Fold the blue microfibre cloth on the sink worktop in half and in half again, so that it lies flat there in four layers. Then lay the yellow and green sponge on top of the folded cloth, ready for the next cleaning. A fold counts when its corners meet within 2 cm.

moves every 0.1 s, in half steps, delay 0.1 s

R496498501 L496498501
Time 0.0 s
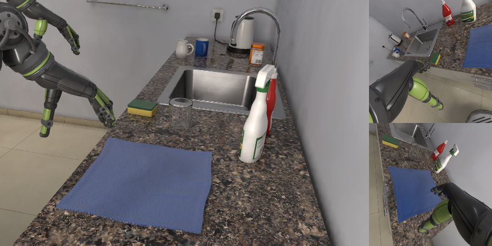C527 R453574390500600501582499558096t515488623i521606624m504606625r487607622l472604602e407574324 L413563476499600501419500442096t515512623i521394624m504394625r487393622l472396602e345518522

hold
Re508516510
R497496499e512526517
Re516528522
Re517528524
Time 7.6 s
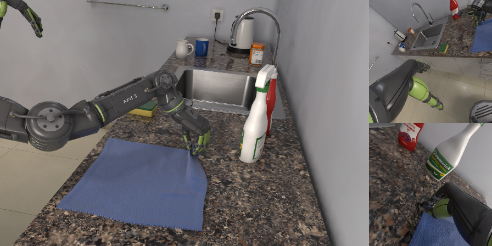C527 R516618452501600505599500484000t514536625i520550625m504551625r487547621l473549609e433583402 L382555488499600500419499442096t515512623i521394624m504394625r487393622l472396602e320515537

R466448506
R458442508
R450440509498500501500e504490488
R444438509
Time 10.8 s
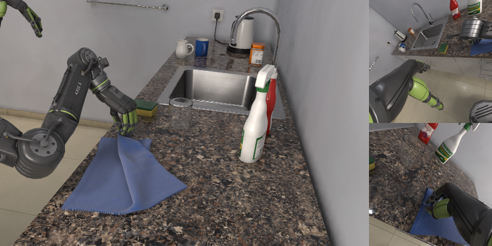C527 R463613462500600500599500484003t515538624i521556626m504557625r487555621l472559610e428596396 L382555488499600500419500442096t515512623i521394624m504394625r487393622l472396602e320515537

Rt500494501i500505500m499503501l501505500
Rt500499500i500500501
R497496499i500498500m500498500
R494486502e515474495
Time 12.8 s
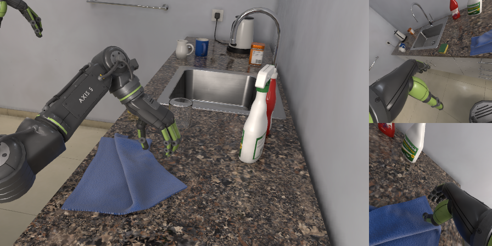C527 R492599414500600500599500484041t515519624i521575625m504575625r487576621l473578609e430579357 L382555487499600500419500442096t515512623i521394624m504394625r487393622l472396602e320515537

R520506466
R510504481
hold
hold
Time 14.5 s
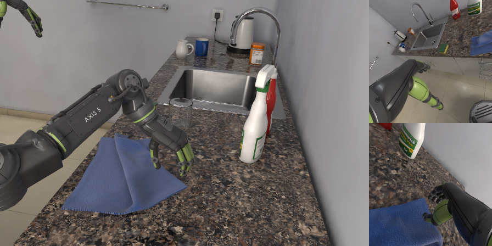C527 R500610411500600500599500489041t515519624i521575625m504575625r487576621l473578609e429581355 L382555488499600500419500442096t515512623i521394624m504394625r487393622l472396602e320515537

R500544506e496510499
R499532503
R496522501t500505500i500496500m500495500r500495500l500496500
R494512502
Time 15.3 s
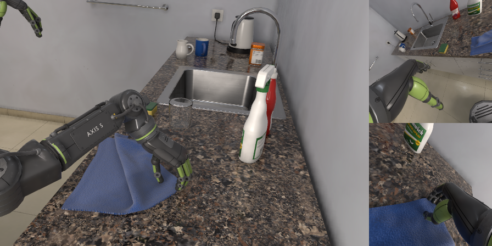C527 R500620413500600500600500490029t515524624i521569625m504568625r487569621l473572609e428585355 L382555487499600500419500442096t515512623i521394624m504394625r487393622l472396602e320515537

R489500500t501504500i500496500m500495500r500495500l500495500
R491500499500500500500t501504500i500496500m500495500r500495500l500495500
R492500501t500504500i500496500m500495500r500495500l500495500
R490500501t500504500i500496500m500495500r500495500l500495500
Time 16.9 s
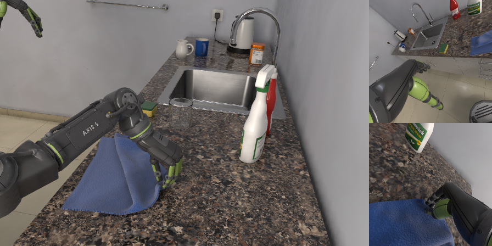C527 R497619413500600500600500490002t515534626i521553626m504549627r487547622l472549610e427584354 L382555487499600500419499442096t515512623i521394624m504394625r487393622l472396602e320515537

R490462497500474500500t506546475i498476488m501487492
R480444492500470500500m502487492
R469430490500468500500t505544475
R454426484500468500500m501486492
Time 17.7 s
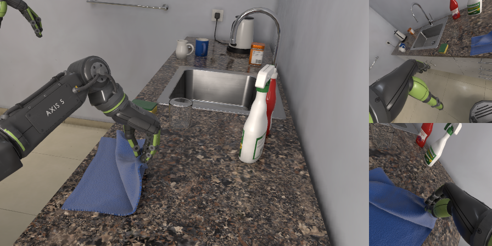C527 R481598407501600500595499533000t517539625i522554627m503548626r487547622l472549610e421572337 L382555487499600500419499442096t515512623i521394624m504394625r487393622l472396602e320515537

R410504468501468502500
R416526472501468502500
R426540475501468502500t504543475
R442548480501468502500e452440477
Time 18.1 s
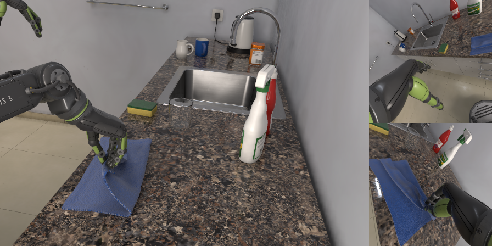C527 R463600400501600500584499554000t517539625i522555627m503548625r487547622l472549610e406553322 L382555487499600500419500442096t515512623i521394624m504394625r487393622l472396602e320515537

R459548485501472502500e471466489
R473544490501482502500t504543475m502488493
R480538492
R489522498
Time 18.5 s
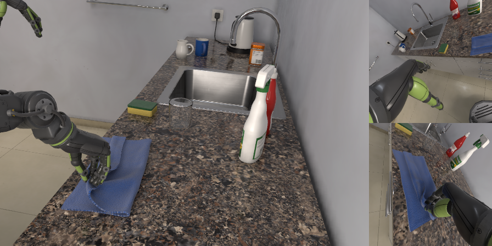C527 R455611397500600500574500568000t518540625i522555627m504547625r487547622l472549610e399543318 L382555487499600500419499442096t515512623i521394624m504394625r487393622l472396602e320515537

hold
R496498501
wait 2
Rt503541477i497474488m502489494r500501500l500501500
Rt501526488i498486494m501498497r500507500l500505500
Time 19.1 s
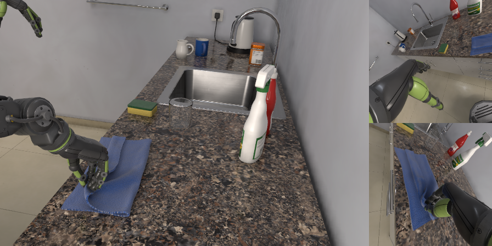C527 R455613397500600500574500567000t518540625i522555627m504548626r487547622l472549610e398543318 L382555487499600500419500442096t515512623i521394624m504394625r487393622l472396602e320515537

Rt498502497i499501497m500511499r500514501l499512500
Rt498490499i500511499m500514500r500512500l499514500
Rt497487500i499509499m501515501r500508499l500509500
Rt498487500i500507499m502511500r500506500l501507500
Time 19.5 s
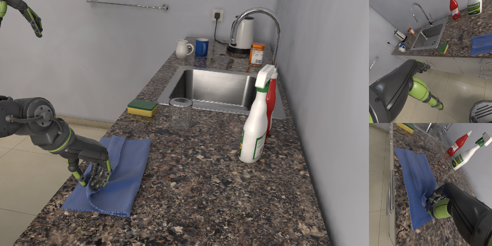C527 R455613397500600500574500567004t517539623i521560626m503557625r487559622l471560610e398543318 L382555487499600500419500442096t515512623i521394624m504394625r487393622l472396602e320515537

Rt499496500i500501499m501504500
Ri500499500r500503500
R496494501
R495482498m500499500
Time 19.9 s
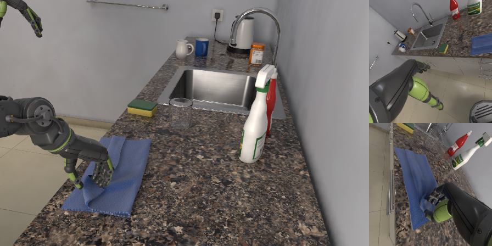C527 R455613397500600500574500567022t515528624i521565625m504566625r487565622l472567610e398543318 L382555487499600500419500442096t515512623i521394624m504394625r487393622l472396602e320515537

R498472501500496500500t500490500i500510500m500510500r500511500l500511500
R506464517500484500500t500478500i500522500m500520500r500520500l500522500
R516464535500472500500m500519500
R525474546500466500500r500512500
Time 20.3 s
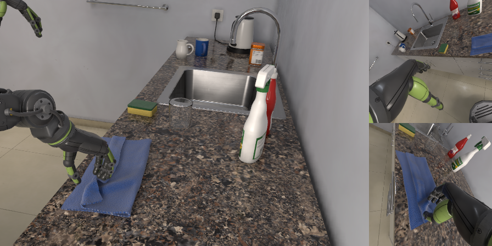C527 R455608398500600500570500571042t515519624i521576626m504575625r487576622l472579611e398543318 L382555487499600500419500442096t515512623i521394624m504394625r487393622l472396602e320515537

R529486553500464500500m500504500l501502499
R530494555500464500500
R530498555501464497500
R530500555501464497500l499504499
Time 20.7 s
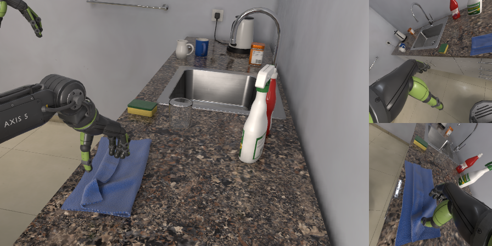C527 R461604409499600500549500587065t515507624i521587625m504586625r487587622l473587610e410559324 L382555487499600500419500442096t515512623i521394624m504394625r487393622l472396602e320515537

R527502554499464498500
R527504554500464500500l499503499
R527510552500466500500
R523514547499468498500
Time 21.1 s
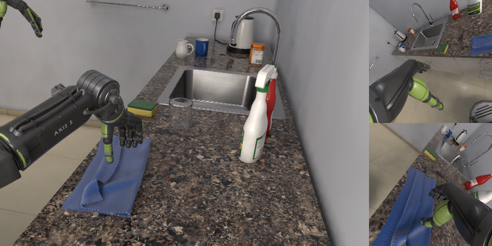C527 R468605421500600500523500597065t515506624i521587625m504586625r487588622l472590609e421575339 L382555487499600500419500442096t515512623i521394624m504394625r487393622l472396602e320515537

R516512535499474498500
R506506517499486498500
hold
hold
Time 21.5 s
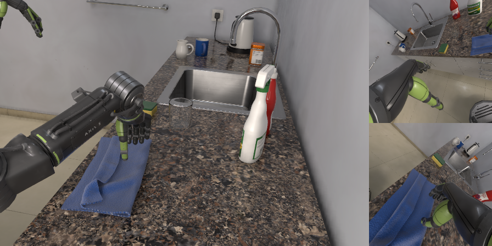C527 R472608429500600500505500600065t515506624i521587625m504586625r487588622l472589609e427580350 L382555488499600500419499442096t515512623i521394624m504394625r487393622l472396602e320515537

hold
R497514492
R497530486
R498534488
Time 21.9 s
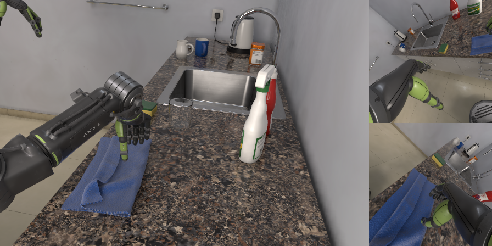C527 R472609428500600500505500600065t515506624i521587625m504586625r487588622l472590609e426580349 L382555487499600500419500442096t515512623i521394624m504394625r487393622l472396602e320515537

R497528492
R497522497
R493516498
R477508502e493494486
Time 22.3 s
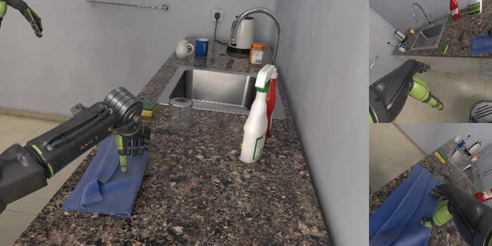C527 R472616426500600500505500600065t515506624i521587625m504586625r487588622l472590609e424582347 L382555487499600500419500442096t515512623i521394624m504394625r487393622l472396602e320515537

R461500503
R452498502
R450498503
R452496502
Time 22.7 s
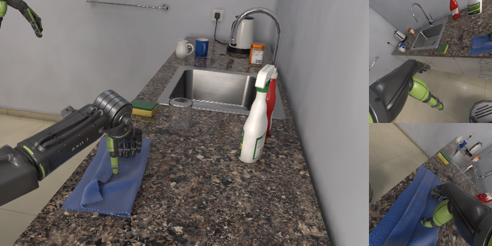C527 R465618426501600500505500600065t515506624i521587625m504586625r487588622l472590609e422580343 L382555487499600500419499442096t515512623i521394624m504394625r487393622l472396602e320515537

R452498502501500502500
R452498502
R452496502
R452496502
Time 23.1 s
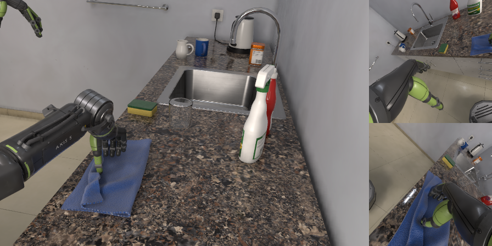C527 R456618427500600500505500600065t515506624i521587625m504586625r487588622l472590609e420578338 L382555487499600500419499442096t515512623i521394624m504394625r487393622l472396602e320515537

R453496504
R453498504
R455496503
R462480501
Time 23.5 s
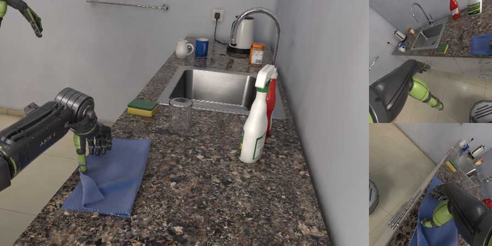C527 R446618427500600500505500600065t515506624i521587625m504586625r487588622l472590609e417575334 L382555487499600500419499442096t515512623i521394624m504394625r487393622l472396602e320515537

R473464501t500508501i500494500m500494500r500494500l500493500
R491452510t501506501i500498500m500499500l500494500
R509448520t501518499i500492500m500496500r500494500l500495500
R527448539t500503500i500495500m500495500r500495500l500495500
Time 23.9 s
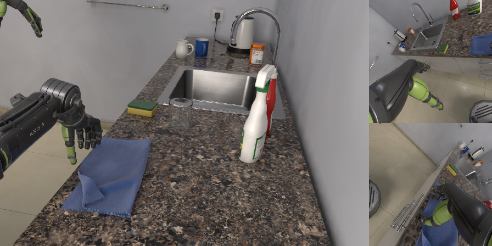C527 R440611428500600500505500600056t515512625i521583625m504583625r487583622l472583609e417573333 L382555487499600500419500442096t515512623i521394624m504394625r487393622l472396602e320515537

R538452554t500503500i500495500r500495500l500495500
R547462568i500496500m500495500r500496500
R549472574t501510498i500495499m500498499
R546480571t502524494i500488498m500494498
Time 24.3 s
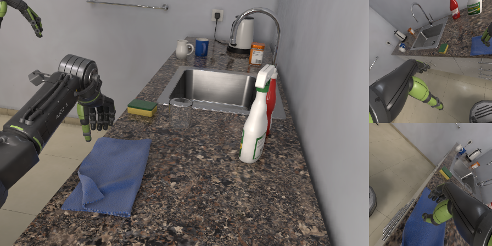C527 R449602439499600500505500600045t515518625i521577625m504578625r487577622l472578609e426580349 L382555487499600500419500442096t515512623i521394624m504394625r487393622l472396602e320515537

R543488563501500497500t500498500i500500501m500498500
R535500551i500504501
R524508538
R512504521
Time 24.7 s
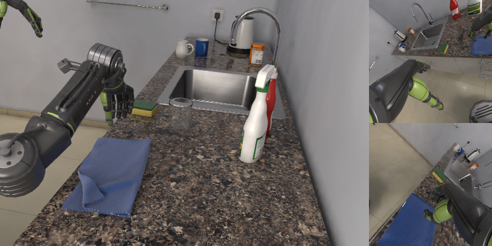C527 R458600453499600500505500600035t516524624i521574626m504575625r487576622l472578609e432582366 L382555488499600500419500442096t515512623i521394624m504394625r487393622l472396602e320515537

R502500506
hold
hold
R501478474t500506500i500494500m500494500r500494500l500494500
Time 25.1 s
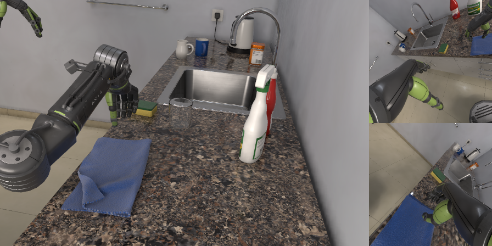C527 R460601455500600500505500600041t515519624i521576625m504575625r487576622l472578609e433582368 L382555487499600500419500442096t515512623i521394624m504394625r487393622l472396602e320515537

R505462447t500512500i500488500m500488500r500488500l500488500e497476461
R508468421t500509500i500491500m500492500r500491500l500491500
R511486403t500510498i500495499m500498499r500494500l500494500
R512504394t500502500i500496500m500497500r500496500l500497500
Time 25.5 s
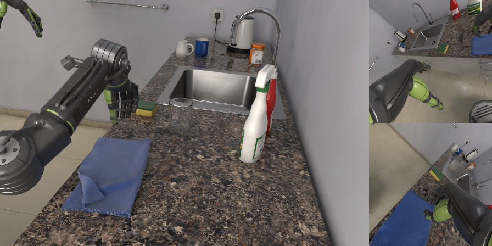C527 R462595445500600500505500600022t515528624i521566626m504566625r487566622l472568609e432579360 L382555488499600500419499442096t515512623i521394624m504394625r487393622l472396602e320515537

R513516392t500507498i500494498m500497499
R512526394498500501500t502520493i500487496m500493498
R511532399t500502500i500498500m500499500
R511538405t501509497i500495499m500497499
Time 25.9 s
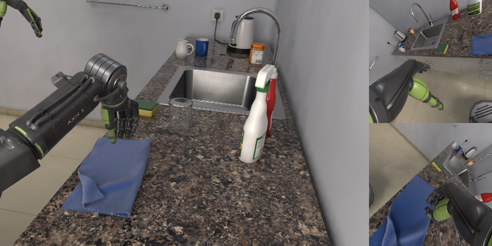C527 R465599422500600501505499600006t516539621i521558623m504562624r487563622l472565609e423575341 L382555487499600500419500442096t515512623i521394624m504394625r487393622l472396602e320515537

R509542412t499494502i500503501m500501501
R506546428t499490503i500506501m500501501
R506546445
R503546467i500504501m500501501
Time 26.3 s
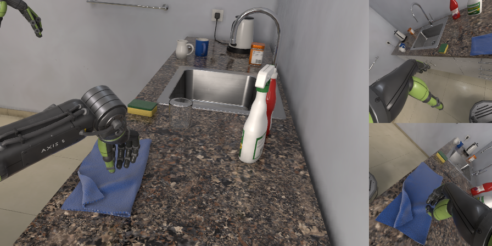C527 R468609403500600500505500600007t515538622i521559624m504561624r487563622l472565609e414567329 L382555487499600500419500442096t515512623i521394624m504394625r487393622l472396602e320515537

R497540484i500501501
R481524490
R467506490
R460498489
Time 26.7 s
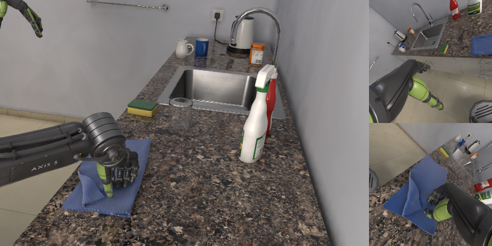C527 R467617397500600500505500600016t515531624i521563626m504562625r487563622l472565609e411564326 L382555488499600500419499442096t515512623i521394624m504394625r487393622l472396602e320515537

R460498489
R462498488
R463498490
R463498490e480466490
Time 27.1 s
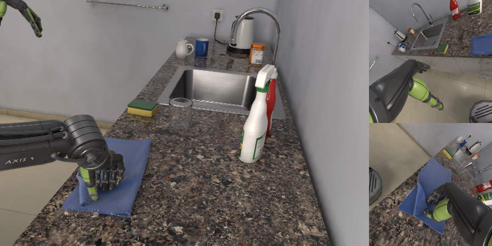C527 R459617395501600500505500600016t515531624i521563626m504562625r487563622l472565609e407552322 L382555487499600500419500442096t515512623i521394624m504394625r487393622l472396602e320515537

R463498490e480470492
R463496490e478466493
R460498489e479464495
R461498490e479468495
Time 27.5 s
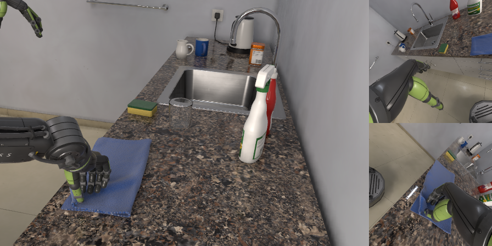C527 R452618392501600500505500600016t515531624i521563626m504562625r487563622l472565609e402544320 L382555487499600500419499442096t515512623i521394624m504394625r487393622l472396602e320515537

R463496490501500502500e480470497
R463498490
R464494489
R470472492
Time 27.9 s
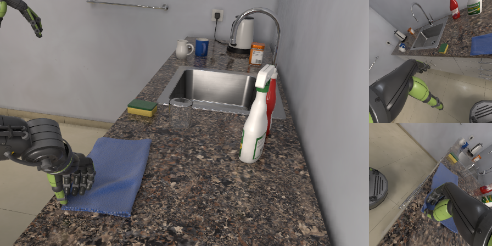C527 R444618390500600500505500600016t515531624i521563626m504562625r487563622l472565609e397537319 L382555487499600500419499442096t515512623i521394624m504394625r487393622l472396602e320515537

R475456494
R484466497
hold
R498498501
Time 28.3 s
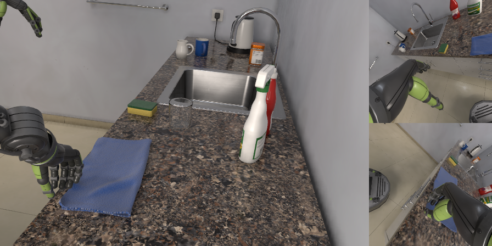C527 R439611388500600500505500600016t515531624i521563626m504562625r487563622l472565609e391531318 L382555487499600500419500442096t515512623i521394624m504394625r487393622l472396602e320515537

hold
hold
hold
R502480516t500488500i500512500m500512500r500510500l500511500
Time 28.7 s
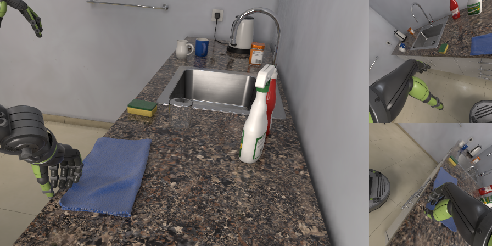C527 R439611388500600500505500600016t515531624i521563626m504562625r487563622l472565609e391531318 L382555487499600500419500442096t515512623i521394624m504394625r487393622l472396602e320515537

R507462533t500487500i500513500m500513500l500512500
R515460554r500511500
R522468569
R521478571
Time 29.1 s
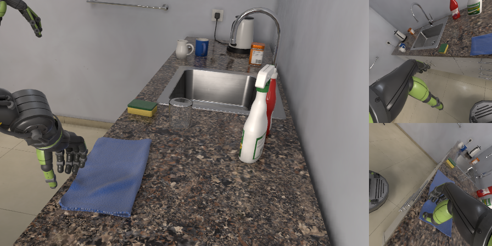C527 R441605395500600500505500600040t515520624i521575626m504574625r487573622l472576609e395532320 L382555487499600500419500442096t515512623i521394624m504394625r487393622l472396602e320515537

R519484565500498500500l500501500e553568513
R516484564e558624514
R515486554501500497500e552672522
R515488543e544666540
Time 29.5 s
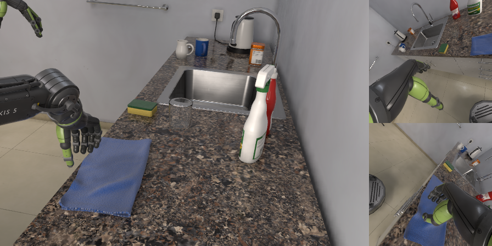C527 R445602410499600500504500600042t515518624i521575626m504575625r487576622l472578609e407549323 L382555488499600500419500442096t515512623i521394624m504394625r487393622l472396602e320515537

R515490542501502497500e538624553
R511490543e535584558
R510492547e535554558
R519492567
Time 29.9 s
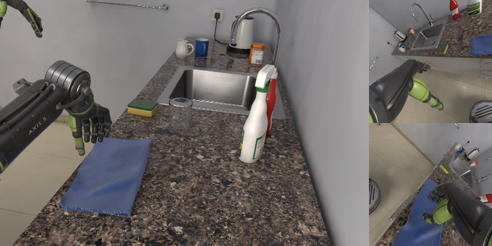C527 R449600419500600500505500600042t515518624i521575626m504575625r487576622l472578609e416578333 L382555487499600500419500442096t515512623i521394624m504394625r487393622l472396602e320515537

R527492588
R527492596
R526494593
R523496583
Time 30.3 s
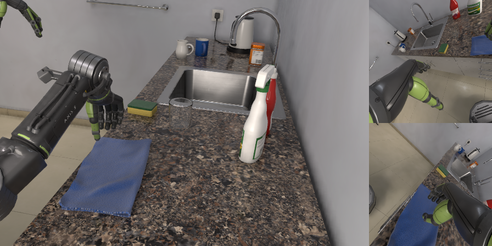C527 R454599436499600500504500600042t515518624i521575626m504575625r487576622l472578609e426586353 L382555488499600500419500442096t515512623i521394624m504394625r487393622l472396602e320515537

R519500572
R516504558
R511508545
R505504526
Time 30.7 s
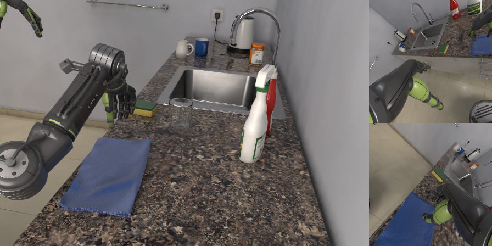C527 R459600452499600500504500600042t515518624i521576626m504575625r487576622l472578609e431588370 L382555488499600500419500442096t515512623i521394624m504394625r487393622l472396602e320515537

hold
R497498499
hold
hold
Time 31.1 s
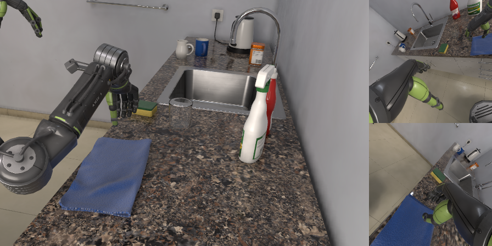C527 R460600456500600500504500600042t515518624i521575626m504575625r487576622l472578609e432588373 L382555488499600500419500442096t515512623i521394624m504394625r487393622l472396602e320515537

hold
R494522496
R491546493
R492556490
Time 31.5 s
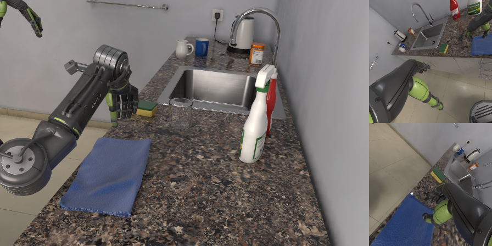C527 R460602455500600500504500600042t515518624i521576626m504575625r487576622l472578609e431589372 L382555488499600500419500442096t515512623i521394624m504394625r487393622l472396602e320515537

R495552491
R494546496
R496538499
R496530501
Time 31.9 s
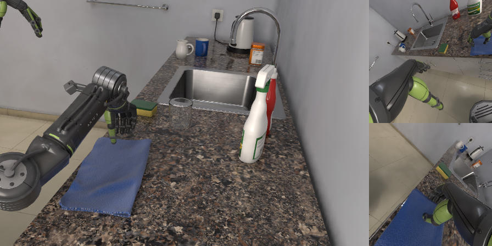C527 R459614454500600500504500600042t515518624i521576626m504575625r487576622l472578609e428594368 L382555487499600500419500442096t515512623i521394624m504394625r487393622l472396602e320515537

R496522501t500505500i500494500m500495500r500494500l500495500
R497510499
R497502497t500505500i500494500m500495500r500494500l500495500
R498500494t500504500i500494500m500495500r500494500l500495500
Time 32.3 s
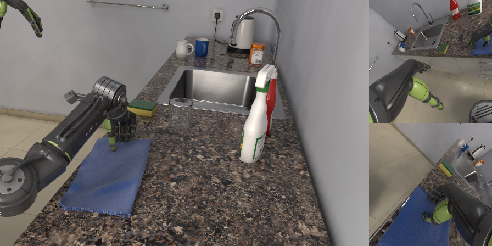C527 R459619454500600500504500600035t515521624i521571626m504572625r487571622l472574609e427596367 L382555488499600500419500442096t515512623i521394624m504394625r487393622l472396602e320515537

R498498494t500504500i500494500m500495500r500494500l500495500
R497498492t500504500i500494500m500495500r500494500l501495500
R497500492t500504500i500494500m500495500r500494500l501495500
R498500494t500504500i500493500m500495500r500494500l500495500
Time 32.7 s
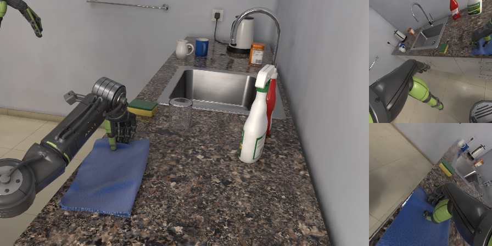C527 R459619452500600500504500600025t515526624i521565626m504566625r487564622l472568609e426596366 L382555488499600500419500442096t515512623i521394624m504394625r487393622l472396602e320515537

R498498494t500504500i500493499m500495500r500494500l500495500
R497498492t500505500i500493499m500495500r500494499l500495500
Rt500505500i500493500m500495500r500494499l500495500
R496500495t500506500m500495500r500494500l500495500
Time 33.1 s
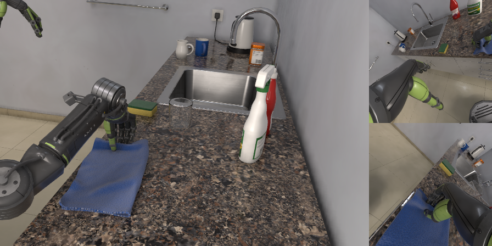C527 R459619451500600500504500600013t515530625i521557626m504559625r487557622l472561609e426596364 L382555488499600500419500442096t515512623i521394624m504394625r487393622l472396602e320515537

R496500495t500506500i500493499m500495500r500495500l500495500
R498500494t500508500i500491498m500495500r501494500l500495500
Rt500504499i500494498m500494500l500495500
R497500497i499497499m500494500l500494500
